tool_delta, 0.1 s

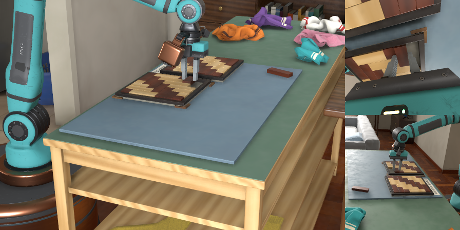R 52 570 1734, -2 100 -3, 91 0 -41, 29. Camera 612, 0 38 93, 100 1 0

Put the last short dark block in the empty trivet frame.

R499500502500504500471
